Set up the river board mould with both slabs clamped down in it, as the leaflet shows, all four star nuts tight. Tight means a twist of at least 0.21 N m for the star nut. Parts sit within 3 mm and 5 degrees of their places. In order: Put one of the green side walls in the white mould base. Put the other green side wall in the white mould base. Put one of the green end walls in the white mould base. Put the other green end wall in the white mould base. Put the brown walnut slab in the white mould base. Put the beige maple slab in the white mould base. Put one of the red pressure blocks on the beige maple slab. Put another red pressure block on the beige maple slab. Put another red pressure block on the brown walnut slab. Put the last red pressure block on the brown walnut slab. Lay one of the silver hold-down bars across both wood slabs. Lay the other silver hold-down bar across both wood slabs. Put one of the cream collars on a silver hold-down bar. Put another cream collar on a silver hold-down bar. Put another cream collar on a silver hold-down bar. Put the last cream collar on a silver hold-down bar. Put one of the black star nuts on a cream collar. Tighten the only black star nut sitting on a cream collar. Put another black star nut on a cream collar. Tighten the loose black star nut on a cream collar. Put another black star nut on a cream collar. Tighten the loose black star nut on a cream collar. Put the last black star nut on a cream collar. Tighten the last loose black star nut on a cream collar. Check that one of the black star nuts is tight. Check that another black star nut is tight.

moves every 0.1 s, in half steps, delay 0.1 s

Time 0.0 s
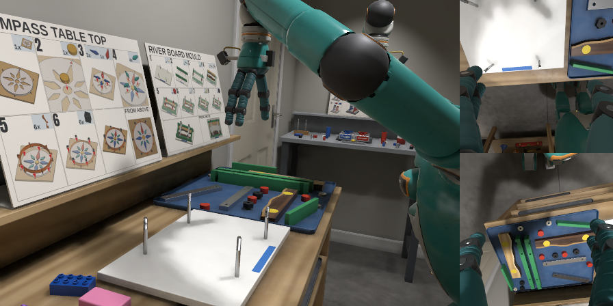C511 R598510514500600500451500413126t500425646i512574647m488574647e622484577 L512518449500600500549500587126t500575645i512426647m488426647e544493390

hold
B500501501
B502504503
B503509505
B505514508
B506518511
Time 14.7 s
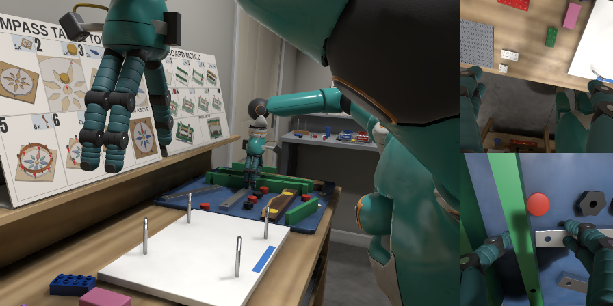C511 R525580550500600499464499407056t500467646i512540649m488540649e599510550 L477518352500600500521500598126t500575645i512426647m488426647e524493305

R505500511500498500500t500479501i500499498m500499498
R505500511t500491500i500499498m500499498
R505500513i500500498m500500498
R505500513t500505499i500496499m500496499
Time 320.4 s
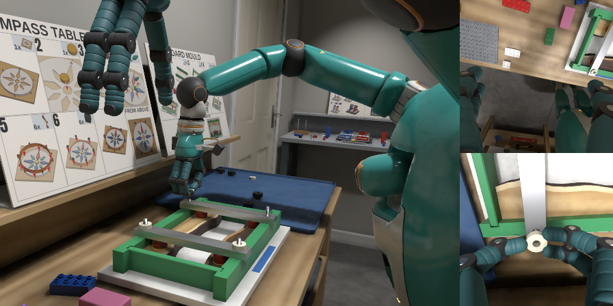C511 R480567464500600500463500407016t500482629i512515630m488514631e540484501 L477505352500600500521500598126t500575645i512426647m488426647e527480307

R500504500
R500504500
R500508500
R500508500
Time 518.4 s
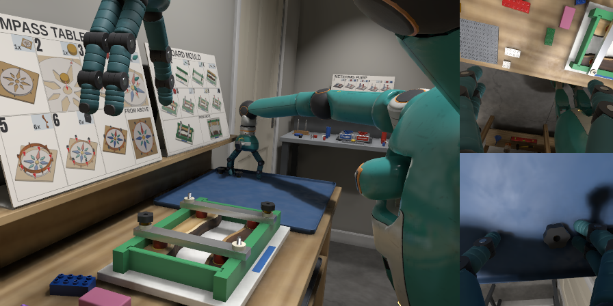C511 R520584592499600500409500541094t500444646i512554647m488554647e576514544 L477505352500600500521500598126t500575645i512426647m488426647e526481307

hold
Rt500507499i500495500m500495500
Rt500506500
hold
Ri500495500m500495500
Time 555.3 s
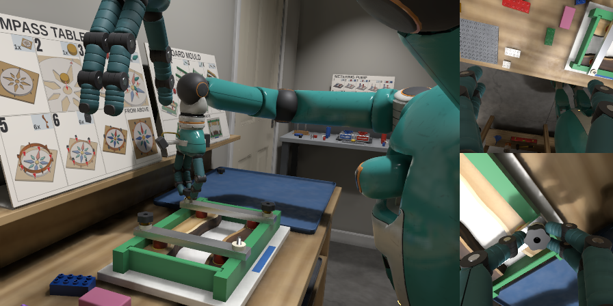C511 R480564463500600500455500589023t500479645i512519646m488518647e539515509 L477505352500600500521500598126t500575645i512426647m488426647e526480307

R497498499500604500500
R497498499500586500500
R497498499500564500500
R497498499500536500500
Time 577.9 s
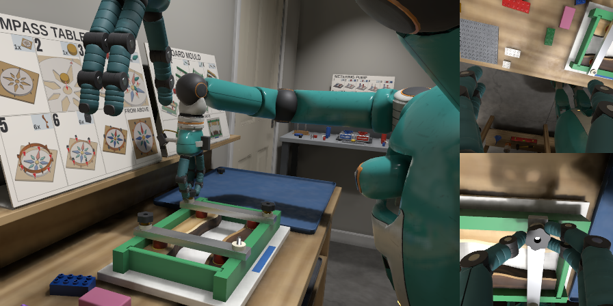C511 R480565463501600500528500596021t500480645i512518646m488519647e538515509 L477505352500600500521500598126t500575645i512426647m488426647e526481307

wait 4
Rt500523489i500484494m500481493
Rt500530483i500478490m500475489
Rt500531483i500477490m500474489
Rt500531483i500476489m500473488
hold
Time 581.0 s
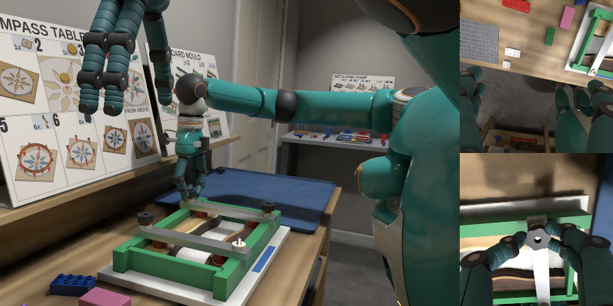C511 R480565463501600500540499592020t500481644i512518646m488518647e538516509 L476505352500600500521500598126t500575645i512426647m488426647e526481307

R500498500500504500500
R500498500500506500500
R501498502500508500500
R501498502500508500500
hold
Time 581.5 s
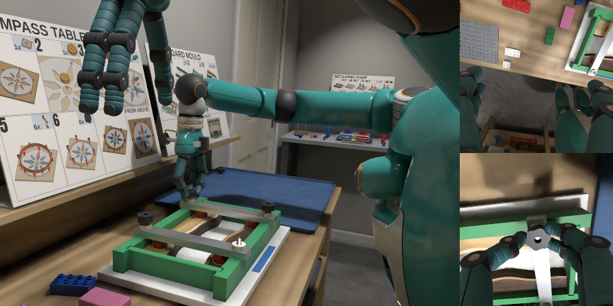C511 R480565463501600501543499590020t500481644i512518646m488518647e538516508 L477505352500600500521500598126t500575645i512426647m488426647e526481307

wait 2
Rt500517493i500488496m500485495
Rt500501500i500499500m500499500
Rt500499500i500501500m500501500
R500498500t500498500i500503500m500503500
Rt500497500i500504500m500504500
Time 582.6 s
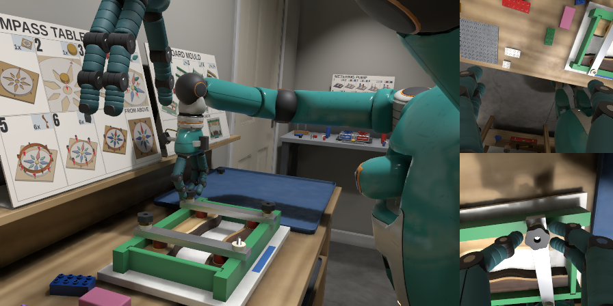C511 R480564463501600501545499589035t500473645i512525646m488526647e538516508 L477505352500600500521500598126t500575645i512426647m488426647e526481307

hold
R500500500498476501500
R502500499498432501500
R503500501500402500500
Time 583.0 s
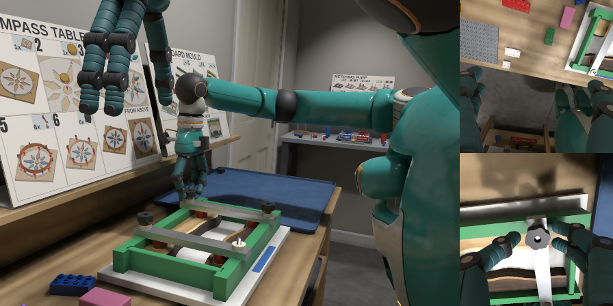C511 R480564463501600500538500593039t500472645i512527646m488527646e538516509 L477505352500600500521500598126t500575645i512426647m488426647e526481307

R503500501500392500500e501492502
R500500500500390500500
R500498500500390500500
R501500502500416500500
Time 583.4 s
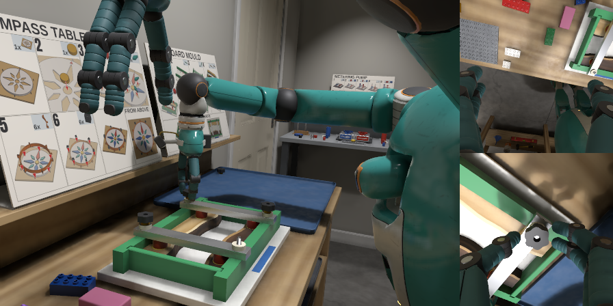C511 R480564463500600501461500592039t500472645i512527646m488527646e538515509 L477505352500600500521500598126t500575645i512426647m488426647e526480307

R500500500500460500500
R500500500
hold
hold
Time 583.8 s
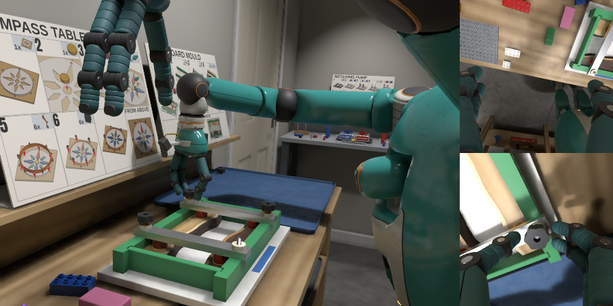C511 R480564463500600501429500571039t500472645i512527646m488527646e538515509 L477505352500600500521500598126t500575645i512426647m488426647e526481307

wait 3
R500502500
hold
R500500500
hold
Rt500503500i500496500m500497500
Rt500504500m500496500
Ri500496500
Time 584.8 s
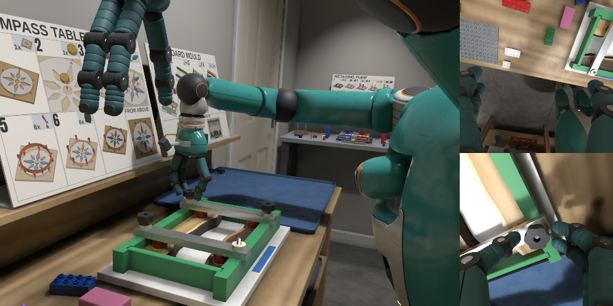C511 R480565463500600501429500571038t500472645i512527646m488527646e539515509 L477505352500600500521500598126t500575645i512426647m488426647e526480307

Rt500504500i500496500m500496500
Rt500504500i500496500m500496500
Rt500504501i500496501m500496501
Rt500499500i500496500m500496500
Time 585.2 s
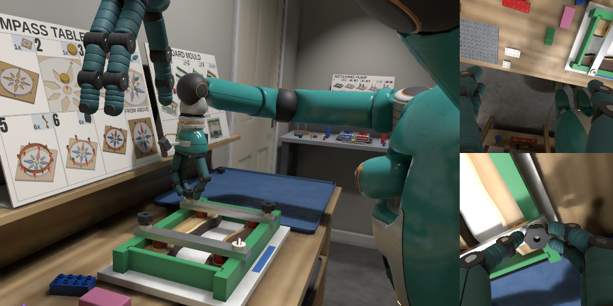C511 R480565463500600501429500571028t500477645i512522646m488522646e538515509 L477505352500600500521500598126t500575645i512426647m488426647e526480307

Rt500498500i500495500m500496500
Rt500501500i500499500m500499500
Rt500514496i500490497m500491497
Rt500527489i500481492m500482493
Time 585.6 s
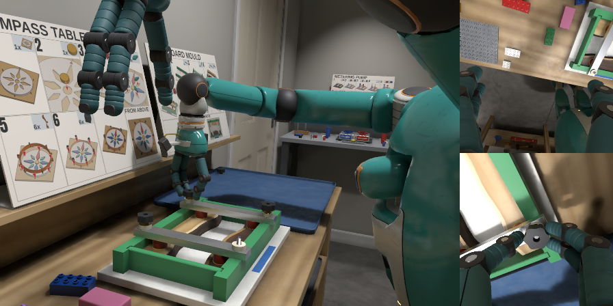C511 R480565464500600501429500571026t500476645i512519647m488519647e538515509 L477505352500600500521500598126t500575645i512426647m488426647e526480307

Rt500534482i500473487m500474488
hold
Rt500532483i500473488
R500498500500504500500m500475489
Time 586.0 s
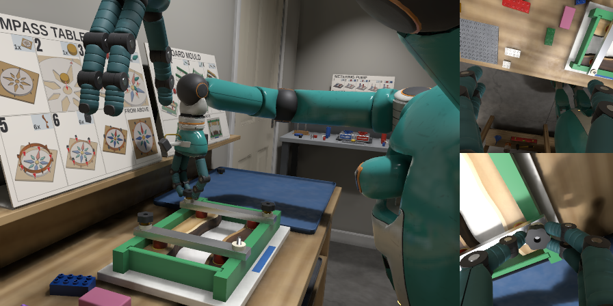C511 R480565463500600501429500571021t500480645i512518646m488518646e538515509 L477505352500600500521500598126t500575645i512426647m488426647e526481307

R500498500500510500500
R498498501498514501500
R498498501498514501500
R500500500500514500500
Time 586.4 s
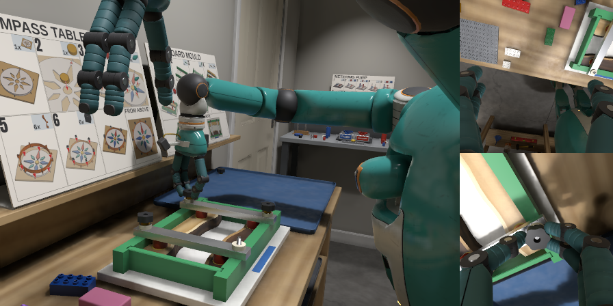C511 R480565463500600500435500576020t500480645i512517646m488517646e539515509 L477505352500600500521500598126t500575645i512426647m488426647e526480307

R500500500500514500500
R500500500500514500500
R500500500500514500500
R500500500500514500500
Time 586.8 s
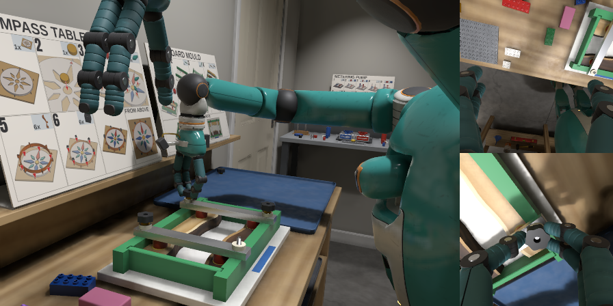C511 R480565463500600500443500582020t500480645i512517646m488517646e539515509 L477505352500600500521500598126t500575645i512426647m488426647e526480307

R500500500500514500500
R500498500500510500500
R500498500499508498500
hold
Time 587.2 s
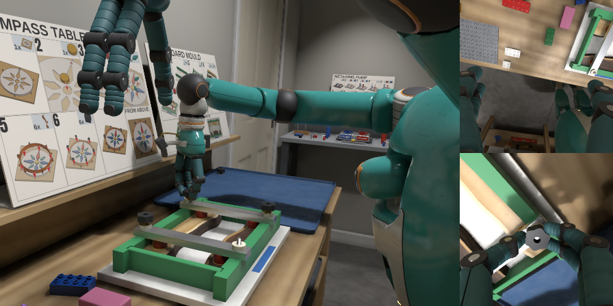C511 R480565463500600501449500586020t500480645i512517646m488518646e539516509 L477505352500600500521500598126t500575645i512426647m488426647e526480307

R500498500500506500500
R500498500500506500500e501492502
R500498500500506500500i500476489m500474488
R500498500500506500500
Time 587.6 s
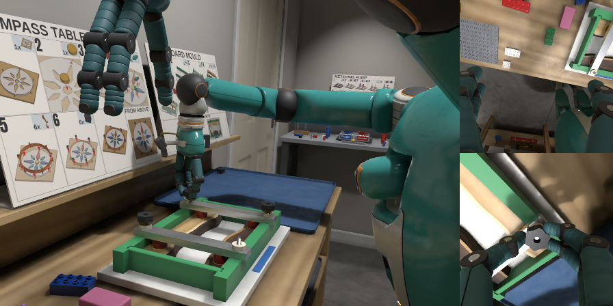C511 R480565463501600500453500588020t500480645i512517646m488518646e538515509 L477505352500600500521500598126t500575645i512426647m488426647e526481307

R500498500500506500500
R500498500500506500500
R500498500500506500500
R500498500500506500500
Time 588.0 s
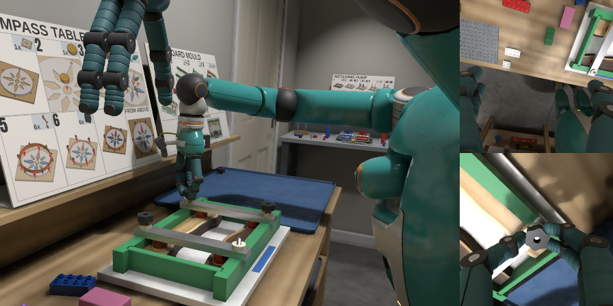C511 R480565463501600500456500590020t500480645i512517646m488518646e538515509 L477505352500600500521500598126t500575645i512426647m488426647e526481307

R500498500500506500500
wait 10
R500496500
hold
hold
R502498499500504500500
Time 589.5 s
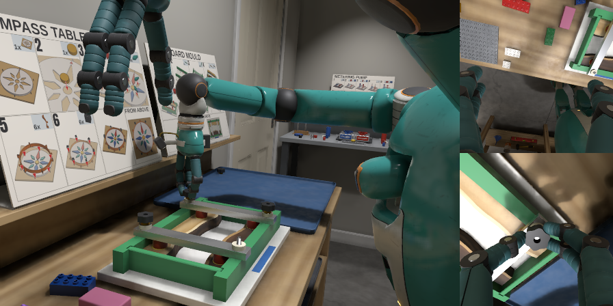C511 R480565463501600501458500591020t500480645i512517646m488518646e538515509 L476505352500600500521500598126t500575645i512426647m488426647e526481307

R502498499500506500500
R500498500500508500500
R500498500500508500500
hold
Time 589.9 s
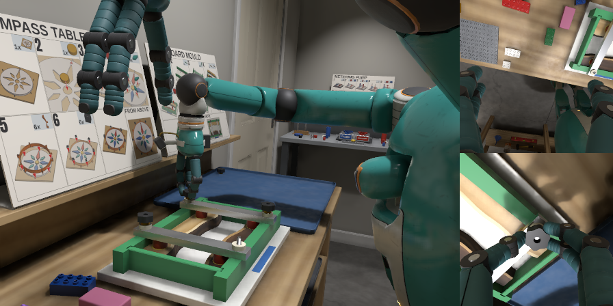C511 R480565463501600501461500592020t500480645i512517646m488518646e538515509 L476505352500600500521500598126t500575645i512426647m488426647e526481307

hold
hold
R500498500500504500500
R500498500500508500500
hold
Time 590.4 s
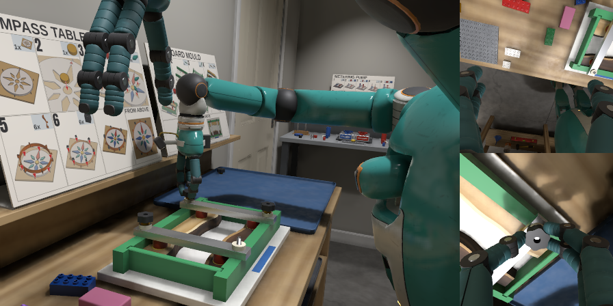C511 R480565463501600501462500593020t500480645i512517646m488518646e538515509 L477505352500600500521500598126t500575645i512426647m488426647e526481307

hold
hold
R500498500500506500500
R500498500500508500500
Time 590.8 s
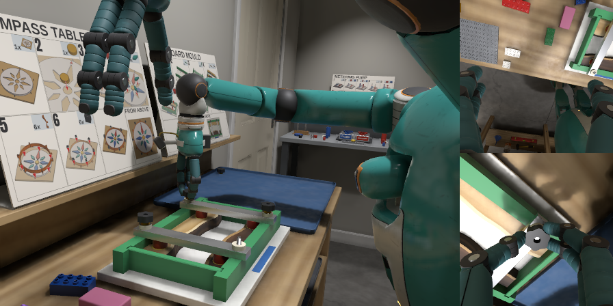C511 R480565463501600501465500594020t500480645i512516646m488518646e538515509 L477505352500600500521500598126t500575645i512426647m488426647e526481307

hold
hold
hold
R501498502500506500500
R501498502500510500500
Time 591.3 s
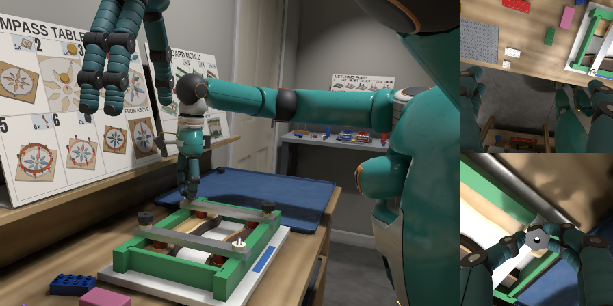C511 R480565463501600501467500594020t500480645i512516646m488518646e538515509 L477505352500600500521500598126t500575645i512426647m488426647e526481307

R501498502500512500500
R500498500500512500500
R500498500500512500500
R501498502500514500500
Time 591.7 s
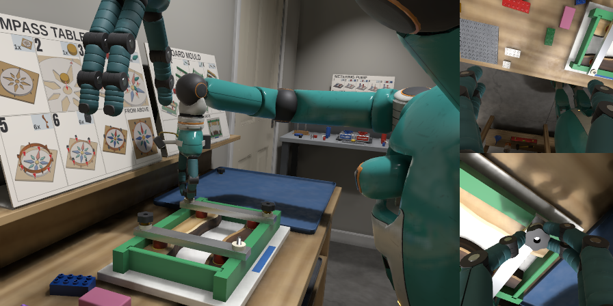C511 R480565463501600501474500597020t500480645i512516646m488518646e538515509 L477505352500600500521500598126t500575645i512426647m488426647e526481307

R501498502500512500500
R501498502500512500500
hold
hold
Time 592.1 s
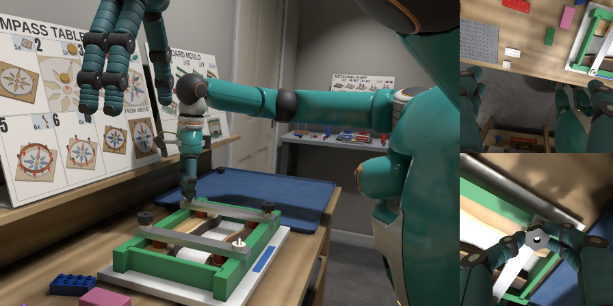C511 R480565463501600500482500598020t500480645i512516646m488518646e538515509 L476505352500600500521500598126t500575645i512426647m488426647e526481307

hold
Rt500517493i500488496m500486495
Rt500499500i500499500m500499500
Rt500499500i500501500m500501500
Rt500498500i500503500m500502500
Rt500498500i500504500m500504500
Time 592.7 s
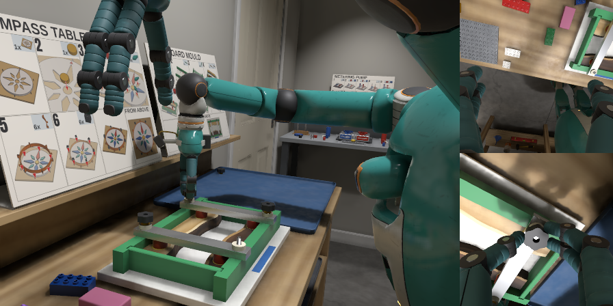C511 R480564464501600500482500598024t500477645i512518646m488519646e538515509 L477505352500600500521500598126t500575645i512426647m488426647e526481307

Rt500493500i500510500m500509500
Rt500490500i500511500m500509500
Rt500493500
Rt500497500m500504500
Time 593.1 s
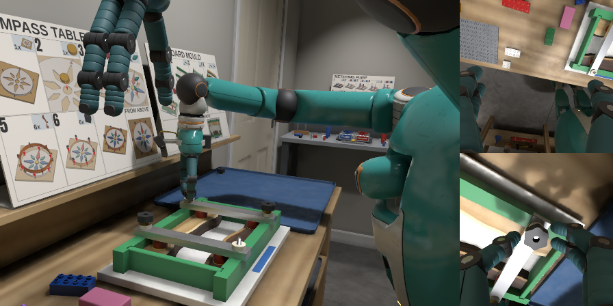C511 R480564464501600501483500598040t500470645i512527646m488527646e538515509 L477505352500600500521500598126t500575645i512426647m488426647e526481307

hold
Rt500501500
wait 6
R500494500
R500484500
R503470505499496503500
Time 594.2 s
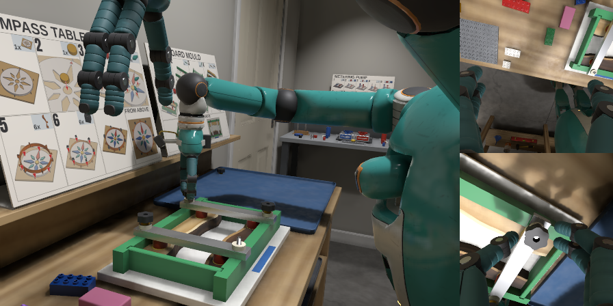C511 R480564463501600500483500598044t500469645i512530646m488529646e538515509 L477505352500600500521500598126t500575645i512426647m488426647e526481307

R509462513500490504500
R515472526502480508500
R522486534503470510500
R525494541503466510500
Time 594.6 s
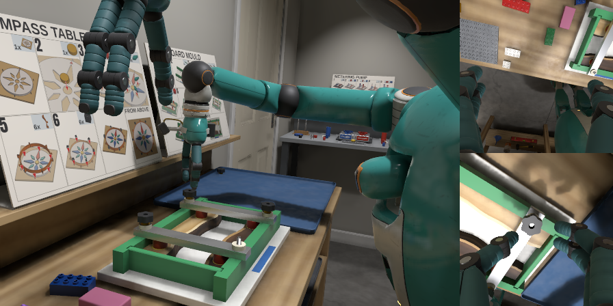C511 R482557466497600501474498597044t500469645i512530646m488529646e541512513 L477505351500600500521500598126t500575645i512426647m488426647e526481307

R525496541501466511500
R525498541501466511500e544494551
R524498542501468511500
R524498542499468512500
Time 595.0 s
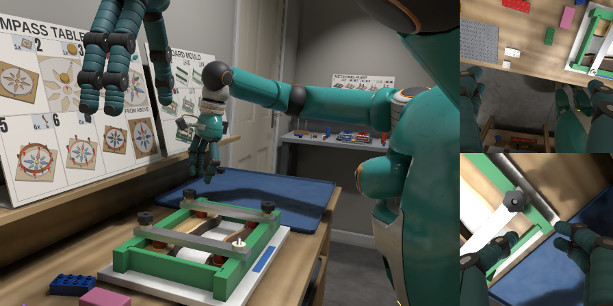C511 R487556475488599500450494587044t500469645i512530646m488529646e549511524 L477505352500600500521500598126t500575645i512426647m488426647e526481307

R525500544498466510500
R525500544498466510500
R525498545500468509500
R523500545501468506500
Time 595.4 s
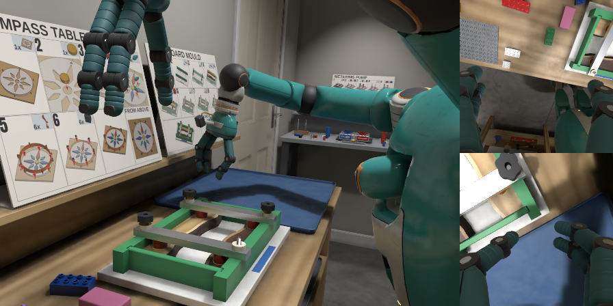C511 R493556485480598496431489571044t500469645i512530646m488529646e561511535 L477505352500600500521500598126t500575645i512426647m488426647e526480307

R519502546501466506500
R518504549503466505500
R520504548505468506500
R518506549507468505500
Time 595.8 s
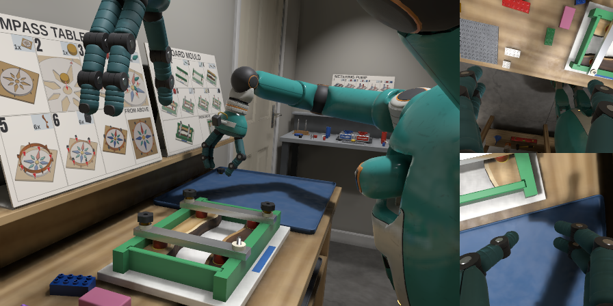C511 R497556495476597491416484551044t500469645i512530646m488529646e572511542 L477505352500600500521500598126t500575645i512426647m488426647e526480307

R518508549509468504500
R516508548512468505500
R514508549514468506500
R513508547516470505500
